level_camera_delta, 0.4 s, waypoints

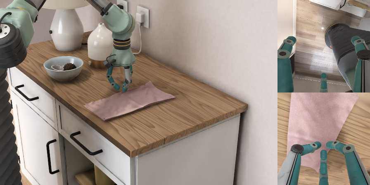R -61 707 1500, -1 100 0, -45 0 89, 16, tips 0 -16 145, 14 8 145, -13 7 145. L -682 460 1529, 0 100 0, 99 0 -15, 142, tips 0 82 147, 71 -41 147, -71 -41 147. Camera 757, 0 44 90, 100 0 0

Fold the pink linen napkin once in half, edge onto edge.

R518501515501491499507t500497501i503502501m496502501 L500500499500500500500
